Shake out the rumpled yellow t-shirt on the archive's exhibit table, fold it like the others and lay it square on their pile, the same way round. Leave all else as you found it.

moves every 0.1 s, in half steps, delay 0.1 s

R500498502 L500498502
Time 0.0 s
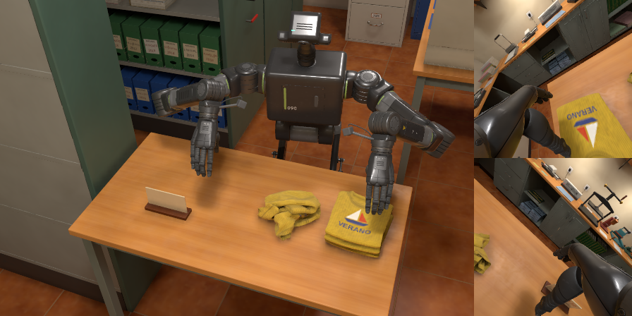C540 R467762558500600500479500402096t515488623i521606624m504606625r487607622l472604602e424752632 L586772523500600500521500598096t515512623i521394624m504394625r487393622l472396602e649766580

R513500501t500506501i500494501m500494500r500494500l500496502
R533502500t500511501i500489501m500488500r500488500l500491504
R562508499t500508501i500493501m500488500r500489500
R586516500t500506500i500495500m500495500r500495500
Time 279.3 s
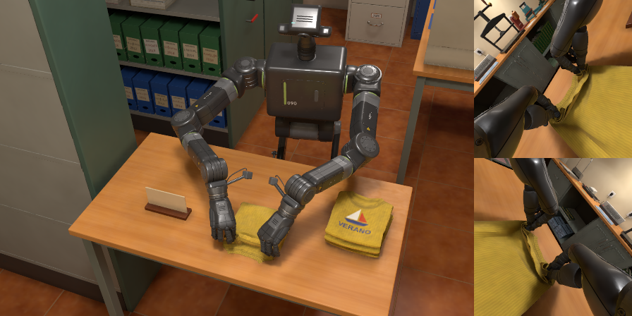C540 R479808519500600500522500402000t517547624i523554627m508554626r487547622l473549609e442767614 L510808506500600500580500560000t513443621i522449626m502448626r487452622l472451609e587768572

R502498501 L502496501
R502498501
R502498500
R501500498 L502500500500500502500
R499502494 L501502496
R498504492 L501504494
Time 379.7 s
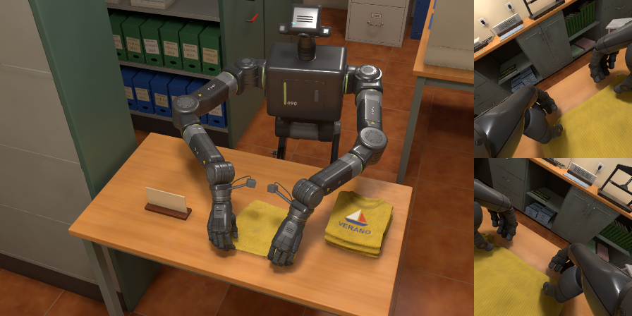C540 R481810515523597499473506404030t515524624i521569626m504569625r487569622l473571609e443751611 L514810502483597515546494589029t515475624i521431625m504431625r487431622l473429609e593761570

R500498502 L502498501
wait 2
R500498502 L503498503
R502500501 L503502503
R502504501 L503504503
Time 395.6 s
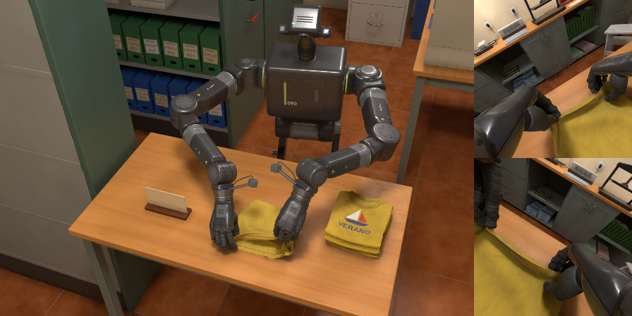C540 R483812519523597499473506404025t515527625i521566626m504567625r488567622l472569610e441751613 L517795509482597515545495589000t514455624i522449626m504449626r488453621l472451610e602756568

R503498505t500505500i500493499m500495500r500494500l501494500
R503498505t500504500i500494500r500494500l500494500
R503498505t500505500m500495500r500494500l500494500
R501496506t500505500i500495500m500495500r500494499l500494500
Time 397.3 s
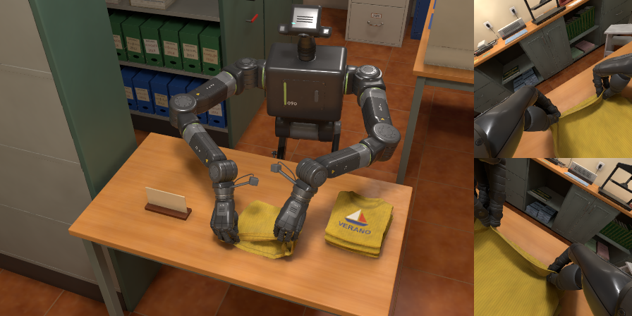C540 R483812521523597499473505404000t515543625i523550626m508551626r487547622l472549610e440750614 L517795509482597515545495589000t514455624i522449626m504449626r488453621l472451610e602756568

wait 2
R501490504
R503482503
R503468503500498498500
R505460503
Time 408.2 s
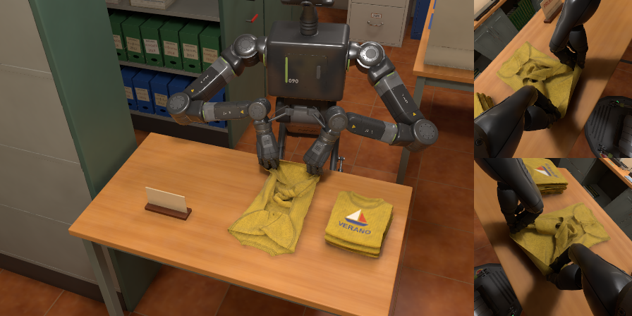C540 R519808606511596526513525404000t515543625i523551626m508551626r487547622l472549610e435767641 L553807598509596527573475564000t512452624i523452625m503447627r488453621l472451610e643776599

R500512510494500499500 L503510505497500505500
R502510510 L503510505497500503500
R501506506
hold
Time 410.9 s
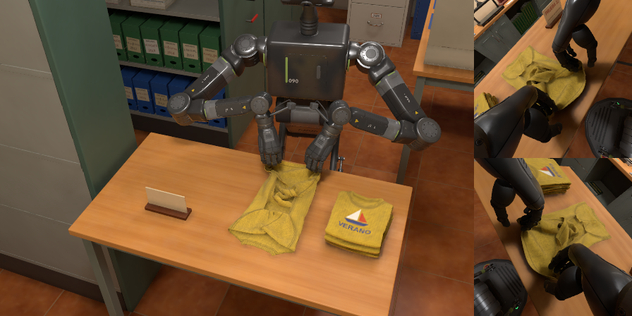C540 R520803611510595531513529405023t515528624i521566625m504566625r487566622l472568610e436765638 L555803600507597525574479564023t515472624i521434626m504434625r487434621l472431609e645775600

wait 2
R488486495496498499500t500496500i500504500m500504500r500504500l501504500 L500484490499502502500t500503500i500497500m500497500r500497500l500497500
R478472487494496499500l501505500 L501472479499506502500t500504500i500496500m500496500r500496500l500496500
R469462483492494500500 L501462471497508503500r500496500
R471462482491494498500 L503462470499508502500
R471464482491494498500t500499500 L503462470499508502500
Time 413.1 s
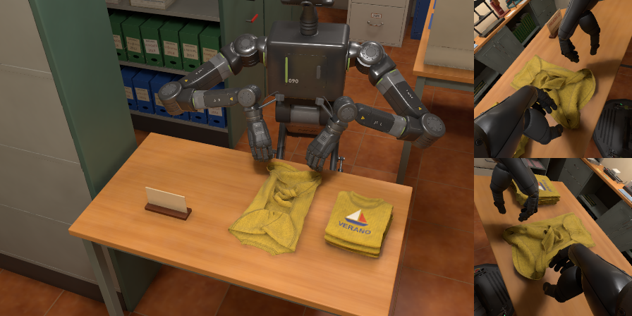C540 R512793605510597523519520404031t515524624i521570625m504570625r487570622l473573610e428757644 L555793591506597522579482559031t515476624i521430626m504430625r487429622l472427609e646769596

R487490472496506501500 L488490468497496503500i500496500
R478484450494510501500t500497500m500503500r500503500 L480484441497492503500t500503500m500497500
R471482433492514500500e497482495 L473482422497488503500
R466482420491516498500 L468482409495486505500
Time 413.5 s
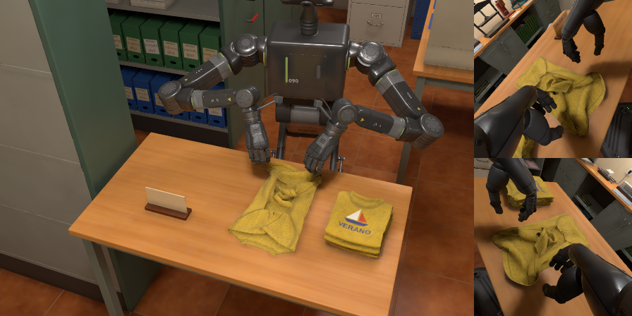C540 R508791596511598519513517402037t515521624i521573625m504573625r487574622l473575610e428755643 L552791581503598521576485563038t515479624i521427626m504427625r487427622l472425609e643768593

R463484414489516498500 L464484404494486508500
R462486412490516500500 L464486402493486506500
R462488412488518501500 L464488402493486506500
R462492412490518500500 L464492402493486506500
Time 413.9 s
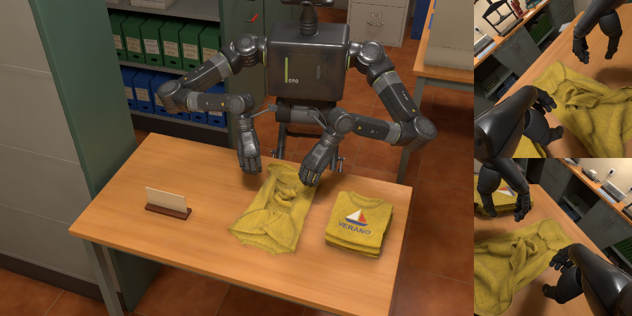C540 R502789581513598512504512401038t515520624i521573625m504573625r487574622l473575610e428754642 L545788565498598518572489569038t515479624i521426626m504427625r487426622l472425609e637767589

R462498412492518500500 L466498401493484506500
R461500409492520500500 L463500398495484505500e449486475
R461504409494522499500 L462504396497484503500
R461506407496522501500e523498466 L460508394496486501500
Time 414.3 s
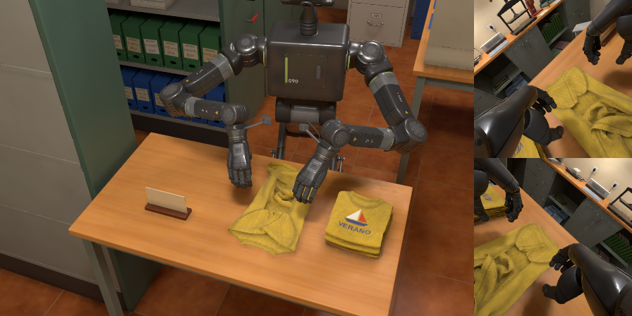C540 R494789563515599506491507401038t515520624i521573625m504573625r487574622l473575610e431754638 L538788545493599515565493576038t515479624i521426626m504427625r487426622l472425609e628765585

R461510407496520501500 L461512398496486501500
R462514410494520501500 L464516402495484503500
R465522416496520501500 L466520410495484503500
R469530425496516501500 L470532419496488501500
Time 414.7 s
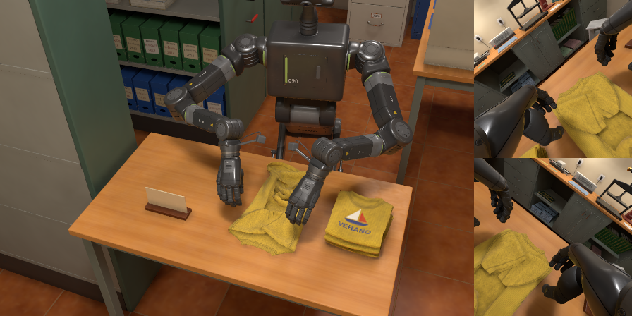C540 R486792545515599502478505403038t515520624i521573625m504573625r487574622l473576610e436755631 L530791524491599513557495582038t515480624i521426626m504427625r487426622l472425609e614761581

R474540436 L474540434496494501500
R480544453499504502500 L482546451
R489538470 L489538470
R495524487 L494522485
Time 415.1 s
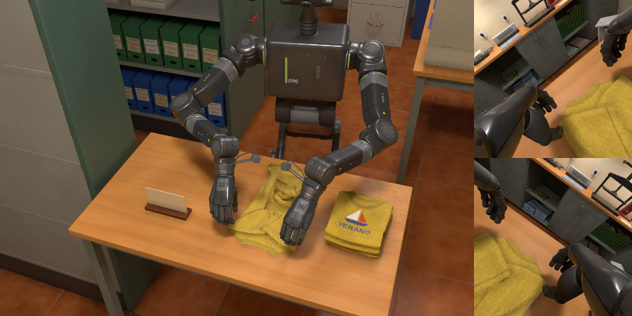C540 R481799533514599500472504404038t515520624i521573625m504573625r487574622l473576610e442757626 L525799512490599511554496584038t515480624i521426626m504427625r487426622l472425609e602760580

hold
hold
R502496501 L503498503
hold
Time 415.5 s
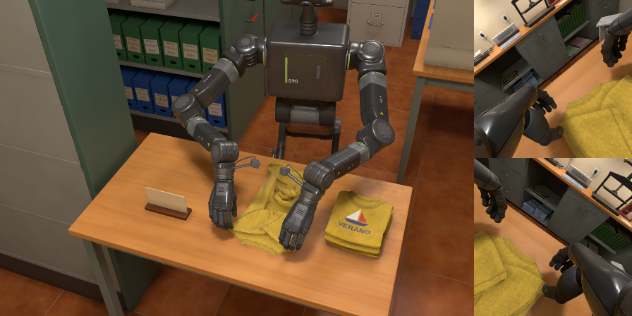C540 R481802531514599500472504404038t515520624i521573625m504573625r487574622l473576610e443758625 L525801511490599511554496584038t515480624i521426626m504427625r487426622l472425609e600760580

hold
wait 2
R503496503
L503496503
hold
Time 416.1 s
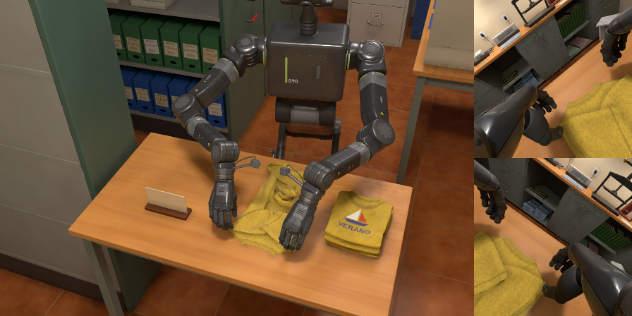C540 R481801531514599500472504404038t515520624i521573625m504573625r487574622l473576610e443758625 L525801511490599510554496584038t515480624i521426626m504427625r487426622l472425609e600760580

hold
hold
R502504501 L500504502
R502510501 L500510502
R502518501 L499518502
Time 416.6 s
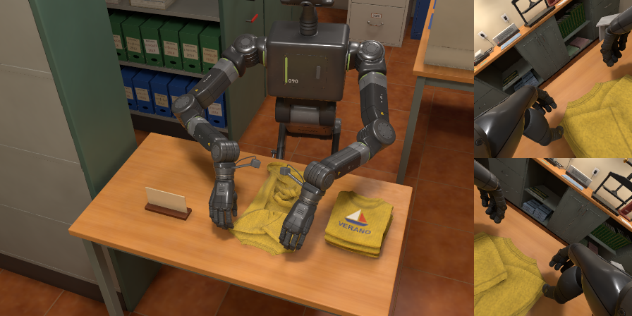C540 R481802531514599500472504404038t515520624i521573625m504573625r487574622l473576610e443758625 L525801511490599510554496584038t515480624i521426626m504427625r487426622l472425609e600760580

R502524501 L499524502
R504528501e502508501 L499528504
R505528503e502508501 L499528504
R502522501e502506501 L500522502
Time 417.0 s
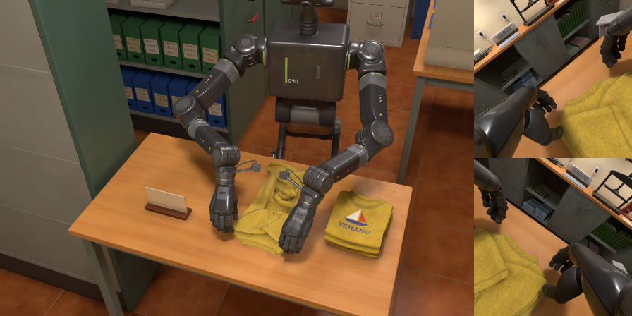C540 R481807531514599500472504404038t515520624i521573625m504573625r487574622l473576610e444760625 L525806511490599510554496584038t515480624i521426626m504427625r487426622l472425609e599762581

R502516501 L500514502
R502508501 L500508502
hold
hold
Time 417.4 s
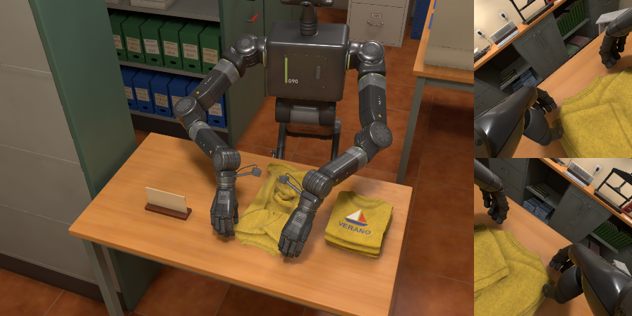C540 R482810531514599500472504404038t515520624i521573625m504573625r487574622l473576610e444761626 L524810511490599510554496584038t515480624i521426626m504427625r487426622l472425609e599764582

hold
R502498501 L502498501
R500500502 L502502501
R500504502 L502504501
R500506502 L502506501
R502506501 L502504501
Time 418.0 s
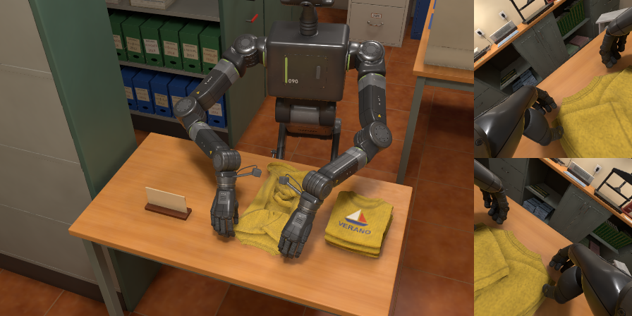C540 R482811531514599500472504404038t515520624i521573625m504573625r487574622l473576610e444762626 L524811511490599510554496584038t515480624i521426626m504427625r487426622l472425609e598764582

R502504501 L500504502
R502504501 L500504502
R502504501 L501504504
R502504501 L503504503
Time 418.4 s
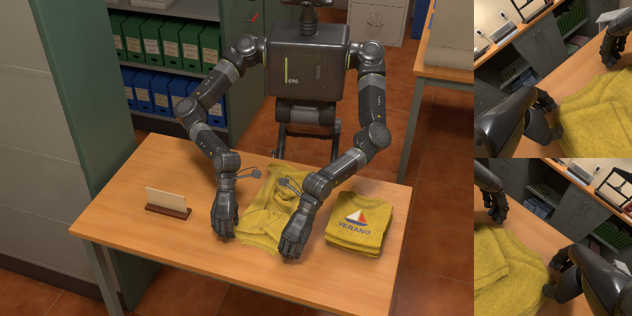C540 R481813531514599500472504404038t515520624i521573625m504573625r487574622l473576610e445762626 L524812511490599511554496584038t515480624i521426626m504427625r487426622l472425609e598765582

R502504501 L502504501
R500504502 L502504501
R500506502 L500504502
R500506502 L502504501
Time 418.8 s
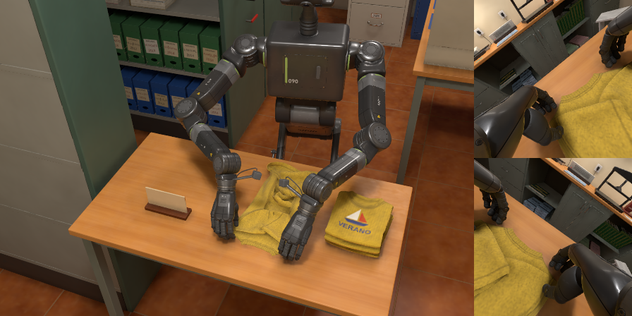C540 R482814531514599500472504404038t515520624i521573625m504573625r487574622l473576610e445763626 L524814511490599510554496584038t515479624i521426626m504427625r487426622l472425609e598765582

R503508503 L502506501
R502498501 L502498501
hold
hold
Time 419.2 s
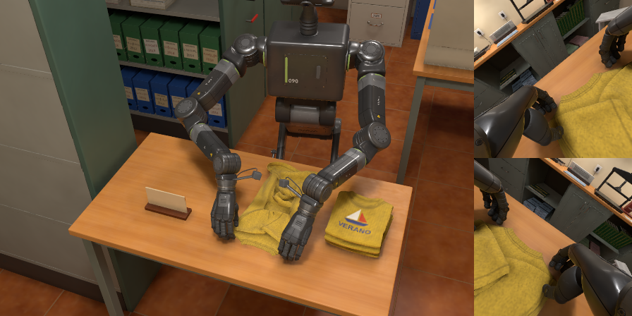C540 R482814531514599500472504404038t515520624i521573625m504574625r487574622l473576610e445763626 L524814511490599510554497584038t515480624i521426626m504427625r487426622l472425609e598765582

R500498502
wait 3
R503502503 L500500502
Rm501500500 L500502502
R502504501 L500504502m500499500
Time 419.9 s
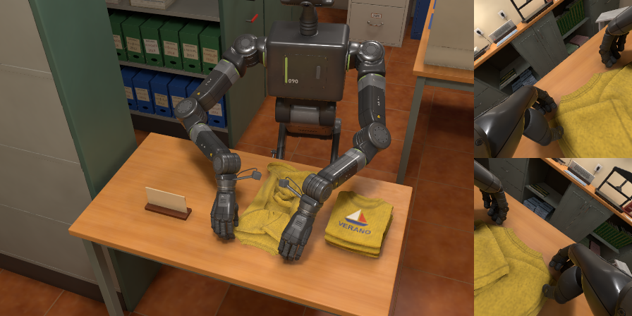C540 R481814531514599500472504404038t515520624i521573625m504573625r487574622l473576610e445763626 L524814511490599510554496584038t515480624i521426626m504427625r487426622l472425609e598765582

R502504501
hold
Rm500501501 L501504504m500499501
R502504501
hold
Rm499501501
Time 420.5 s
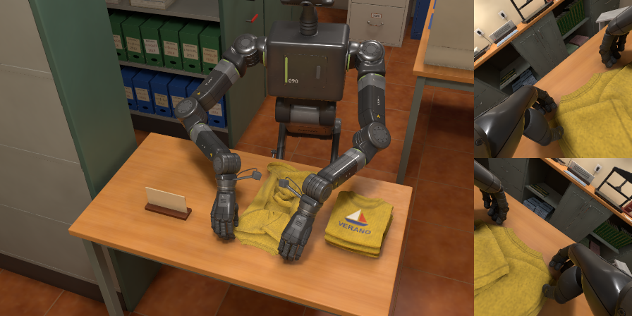C540 R482814531514599499472503404038t515520624i521573625m504573625r487574622l473576610e445763626 L524814511490599510554497584038t515480624i521426626m504427625r487426622l472425609e598765582

hold
Rt500502500i500498500m499499501r500497500 Lt500498500i500503500m500501501r500502500l500502500
R503504503t500505500i500495500m500496500r500494500l500497500 L503504503t500495500i500506499m500504500r500505500l500505500
R503506505m500495500 L503506505i500506500m500505500
R504506507t500505500i500495500m500495500r500494500l500497500 L504506507t500495500i500506500m500505500r500505500l500505500
R502504508t500505500i500495500m500495500r500494500l500496500 Lt500495500i500504500m500505500r500505500l500505500
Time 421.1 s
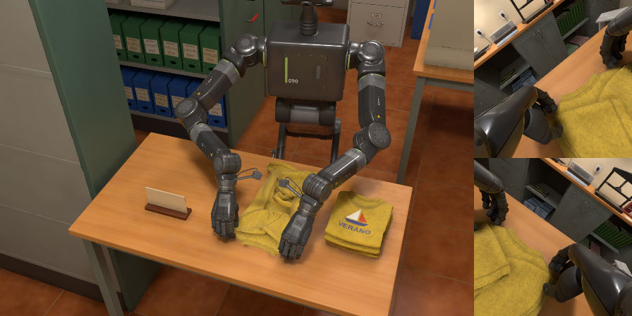C540 R482814532514599499472503404031t515523624i521568625m504569625r487568622l473573610e445763626 L524814511490599510554497584031t515477624i521432625m504430625r487431622l472429609e598765583

R502504508i500495500m500496500r500494500l500496500 L505504505i500506500m500504500r500505500l501505500
Rt500505500i500495500m500495500r500494500l500495500 L505506505t500495500i500506500m500505500r500505500l501506500
R503506505t500505500i500495500m500496500r500494500l500495500 L504506507t500495500i500505500m500504500r500505500l500506500
R503504505t500505500i500495500m500496500r500494500l500494500 L504506507t500495500i500506500m500504501r500505500l500505500
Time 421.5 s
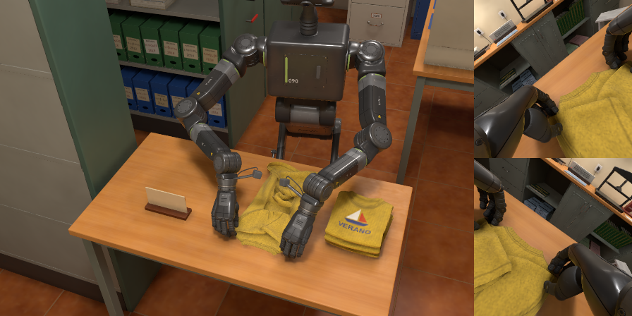C540 R482814533514599500472504404021t515527625i521562626m504564625r487561622l473568610e445763626 L525814512490599510554497584021t515473625i521439626m504436625r487437622l473436609e599766583

R501506506t500505500i500494500m500495500r500494500l500494500 Lt500494500i500506500m500504500r500505500l500505500
R501506506t500506500i500494500r500494500l500494500 L503506505t500494500i500506500m500505500r500505500l500506500
Rt500506500i500494500m500495500r500494499l500494500 L503506505t500493500i500507500m500505500r500505500l500506500
R501506506t500507499i500494499m500495500r500494499l500494499 L503506505t500493499i500507499m500505500r500505500l500506500
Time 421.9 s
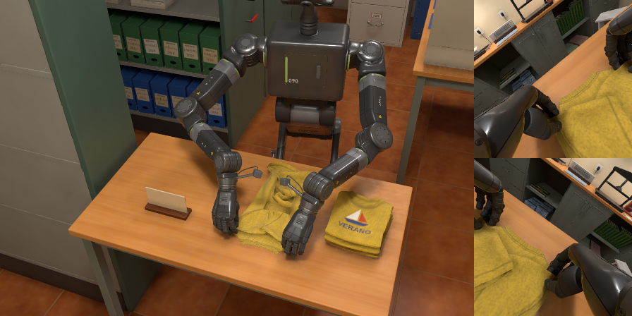C540 R483814534514599500472504404009t515532625i521555626m504558625r487552622l472560610e444763627 L525814513490599510554496584009t515468625i521445626m504442625r487444622l472444609e600766583

R501506506t500503499i500493499m500495500r500494500l500494499 L503508505t500492499i500508498m500505500r500505500l500506500
R501504506i500494499m500495500l500494500 L503508505t500497499m500506500r500505500l500506500
Ri500494499m500495500 L503506505i500502499m500506499r500505500
Rm500494500l500495500 Lm500507499r500504500
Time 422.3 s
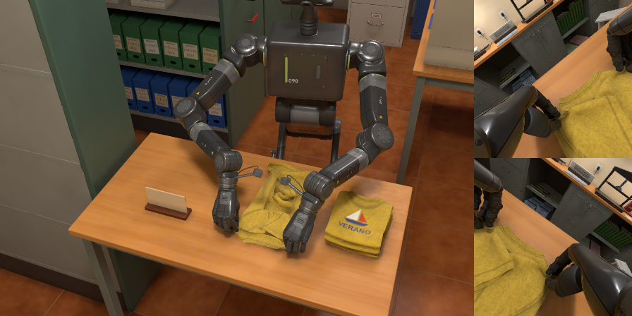C540 R483814534514599500472504404003t515534624i521550626m504553626r487547622l472552610e444764627 L526814513490599510554497584004t515467625i521451625m504447626r487450622l472451610e601767583

R501506504t500501500m500494500 Lm500507499
Rt501509498i499496499m500498499 Lt502481494i499509496m501505497
Rt503526490i498487494m501494496 Lt504464484i498518491m501509494
Rt505541479i497478489m501490493 Lt507452473i496525486m501512492
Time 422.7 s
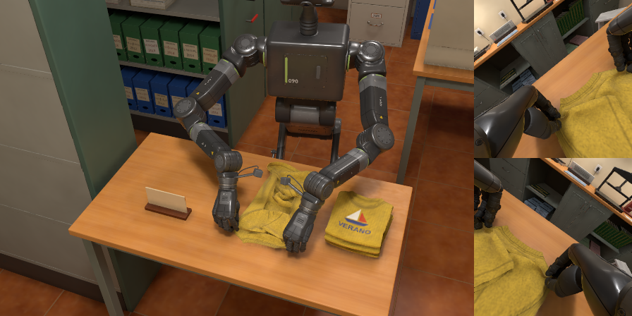C540 R483814534514599499472504404000t515534625i521548625m504550626r487547622l472549609e444764627 L526814513490599510554497584002t515467625i521452625m504449626r487453622l472451610e601767583

Rt507545474i498476486m501488492
Rm502489493 L502506501
R499504502i497475486m502489494
hold
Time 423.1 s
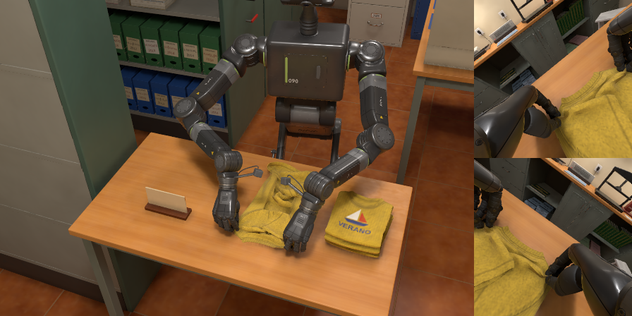C540 R483814534514599500472504404000t516537624i521549625m504549625r487547622l472549609e444764627 L526814514490599510554497584000t516464624i522450626m509449626r487453622l472451610e601767583

hold
Rm499487493
hold
R500500502t506543475 L502502501
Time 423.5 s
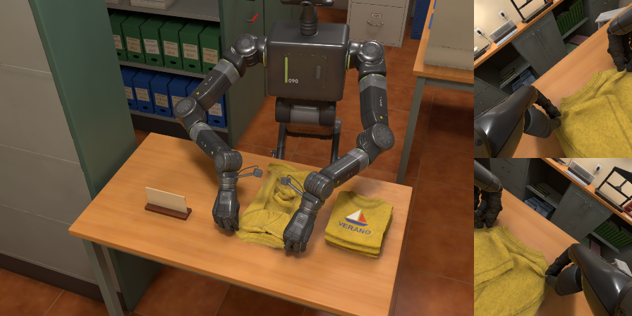C540 R483814534514599500472504404000t516537624i522549625m506549625r487547622l472549609e444764628 L526814514490599510554497584000t516464624i522450626m509449626r487453622l472451610e601767583

R500494502 L501496504
R500484502 L501484504
R500470502t506543474 L503470503
R501456504498500500500 L503456503t505460479i496524488m496511494
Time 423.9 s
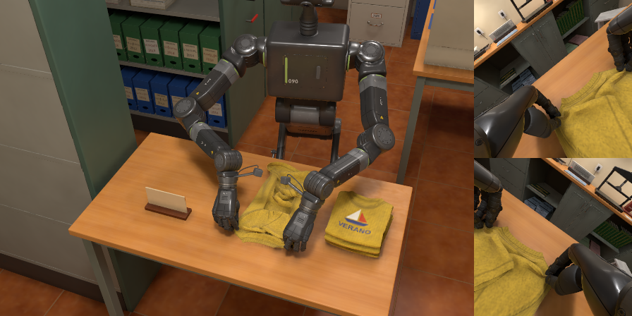C540 R483812534514599500472504404000t516538624i522549625m504549625r487547622l472549609e443763627 L526812514490599511553496584000t516464624i522450626m509449626r487453622l472451610e602766583

R503450505 L504450507t503467485i497520491m496509495
R503450505 L502450510t502474490i497516493m498507496
R504452507 L505452511t502476491i498515494
R504452509 L507454513
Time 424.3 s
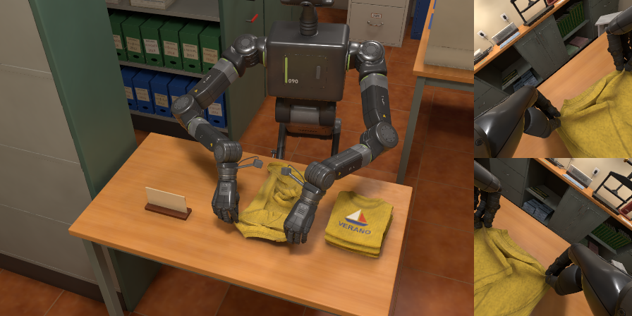C540 R483804535514599499472503404000t516538624i522549625m504549625r487547622l472549609e442761627 L526804515490599510554497584000t515465625i522451625m504449626r487453622l472451610e603764582

R507456513 L508456517
R507462513 L506460517t503475491
R505470511 L505470513
R504480507 L506480509
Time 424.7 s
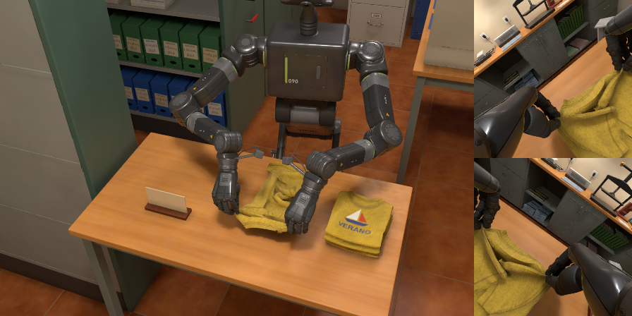C540 R484795537514599499472503404000t516538624i522549625m504549625r487547622l472549609e440757627 L527795518490599510553497584001t514465625i521450625m505448626r487453622l472451610e607762581

R503490505 L503490505
hold
R500498502
hold
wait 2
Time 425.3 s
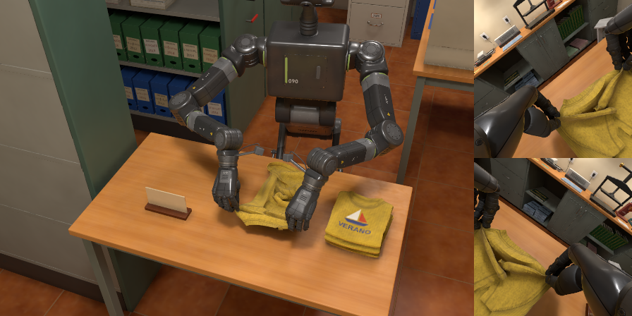C540 R484794538514599499472503404000t516538624i522549625m504549625r487547622l472549609e440757627 L528794518490599510554496584001t514465625i521450626m505448626r487453622l472451610e607762581

R504486507498498500500 L504486507
R506472515496498501500e489486505 L507472513497500503500
R510452524492496502500 L511454522493500504500
R511440530491496504500 L515442529491502504500
R515430536489496505500 L516430533489502505500e536486497
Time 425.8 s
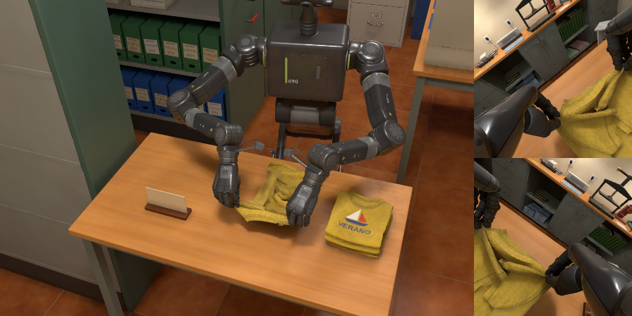C540 R484790540514599497473501404000t516538624i522549625m504549625r487547622l472549609e438755629 L528790520489599508554499584001t514465625i521450626m505448626r487453622l472451610e610762581

R513426538489496505500 L519424535489502505500t503473489i498516493m500509496e538482497
R515424537489496505500 L517424537489500505500t504469486i498519491m500510495
R515424537489496505500 L518426539489500507500t503473489i497516493m500509496
R517426537489496505500 L518426541489498507500t504469486i495517492m500510495
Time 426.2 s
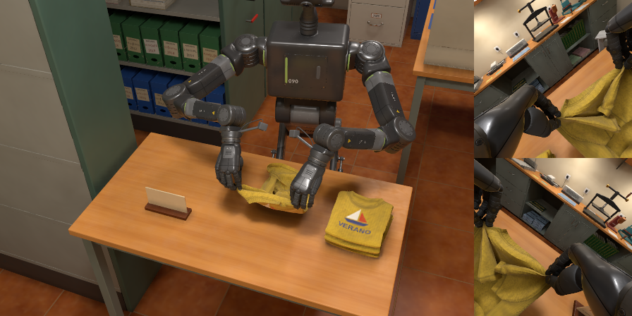C540 R487775547510599489476491403000t516538624i522549625m504549625r487547622l472549609e434750631 L532775527485599500554508584000t515464625i523450626m504448626r487453622l472451610e618759580

R516426539489496505500 L521426542491498504500t504470487i496517492
R516426539489496507500 L519426543489498505500t504469486i495517492
R515426537489496507500e494466499 L516426541489498505500t505465483i495520490m502511494
R517424535489498505500e495464497 L516426541489498505500t505466484
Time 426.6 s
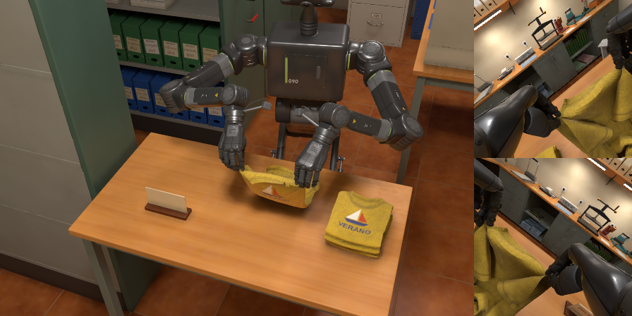C540 R490762553507598482479484404000t516538624i522549625m504549625r487547622l472549609e432746632 L535762534482598493553516584000t514464625i522450626m502449626r487453622l472451610e622756580

R516426533491498504500e497464495 L516424539491498504500t504474490i497516493m502508496
R514424534489498505500 L515424536489498505500t503476491i497515494
R514422532489498505500 L514424532489498505500
R513420530489500505500 L513422530489500505500
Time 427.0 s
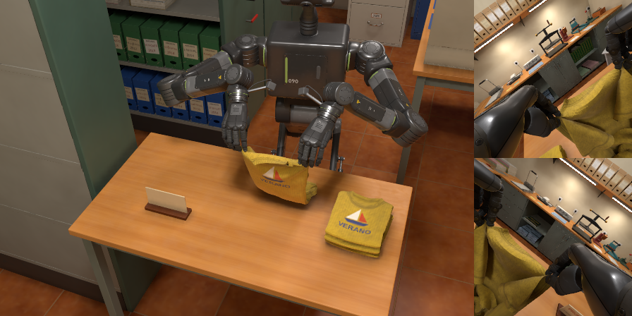C540 R492748559504597475481476405000t516538624i522549625m504549625r487547622l472549609e432739631 L537748541479597485551524583000t514464625i523450626m504448626r487453622l472451610e624752579

R513420528489500505500 L513420528489500505500
R512424526489500505500 L510422526489500505500
R510428522489500505500 L510428522489500505500
R508442517491500504500 L506442517490502502500
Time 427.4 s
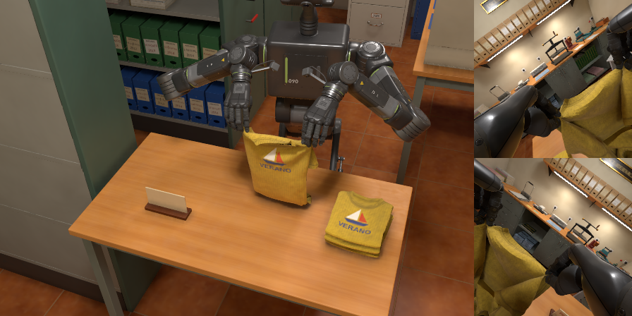C540 R495731565501594466482467407000t516538624i522549625m504549625r487547622l472549609e433730629 L539731546475594477549533581000t514464625i523451625m504448626r487453622l472451610e624744577

R505458513495500503500 L505458511494500501500e499474496
R504476507 L504476507e500482498
R501488504498500500500 L503490503498500500500e506492501
hold
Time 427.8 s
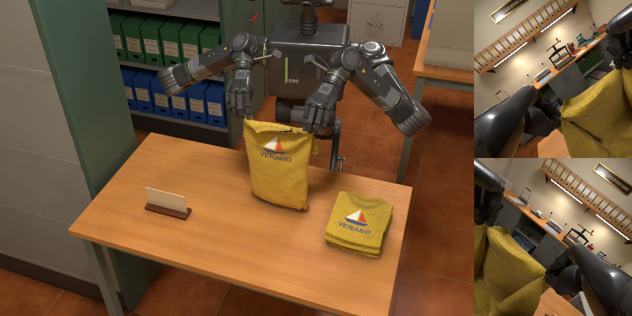C540 R495724566499593463483464408000t516538624i522549625m504549625r487547622l472549609e434727628 L540724548474593473549536579000t514464625i523451625m504448626r487453622l472451610e624740577

L500498502
hold
hold
hold
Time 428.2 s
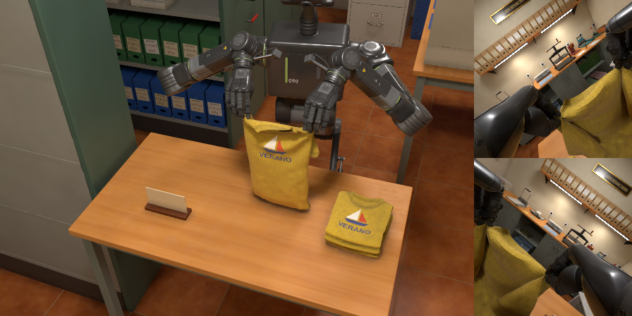C540 R495724566500593463483463409000t516538624i522549625m504549625r487547622l472549609e434727628 L540724548474593473549537579000t514464625i523451625m504448626r487453622l472451610e625740577

R501500504
hold
hold
hold
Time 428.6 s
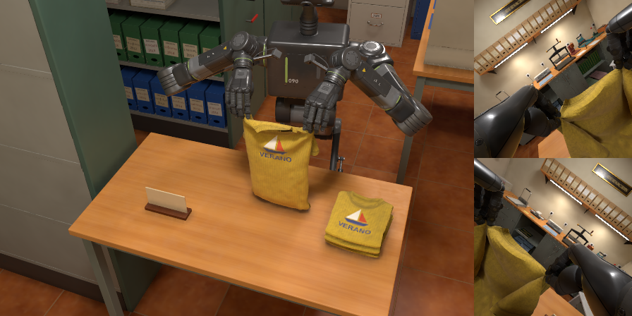C540 R495724566499593463483463409000t516538624i522549625m504549625r487547622l472549609e434728628 L540724548474593473549537579000t514464625i523451625m504448626r487453622l472451610e625740577

hold
hold
R500492502 L501494504
R501480504e507498494 L501480504e490494502
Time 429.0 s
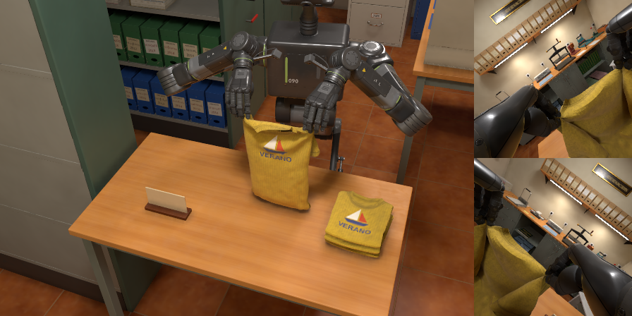C540 R495724566499593463483463409000t516538624i522549625m504549625r487547622l472549609e434728628 L540724548474593473549537579000t514464625i523451625m504448626r487453622l472451610e625740577

R503462505e514492490 L501462504e487482505
R503446505e520486489 L503446503e483468508
R501440504e522478489 L503440503e485460508
R500444502e518476491 L502444501e487460507
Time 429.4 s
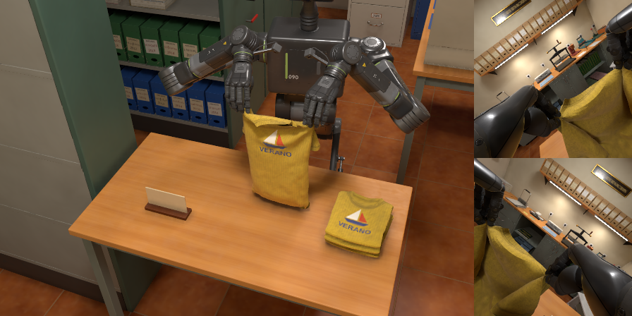C540 R495717567500593462483463409000t516538624i522549625m504549625r487547622l472549609e437725626 L540717548474593473549537579000t514464625i523451625m504448626r487453622l472451610e622734578

R502452500e515474494 L500450502e489462507
R500458500e514476497 L500456500e494466508
R500456500e516476496 L500456500e492466508
R500460500e516482496 L500460500e494470508
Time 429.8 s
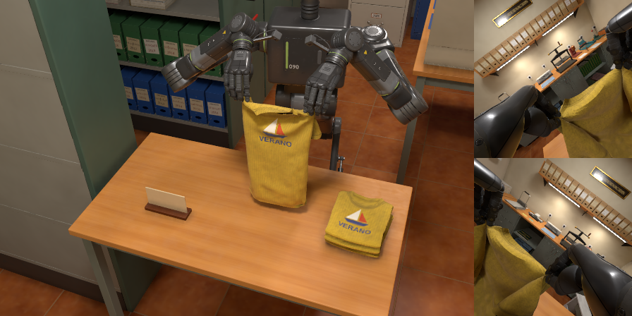C540 R495707567500593463483463409000t516538624i522549625m504549625r487547622l472549609e440719625 L540707548474593473549537579000t514464625i523451625m504448626r487453622l472451610e620727579

R502474501e515494494 L502474501e494482508
Re513506495 Le495496503
hold
R500498502 L500498502
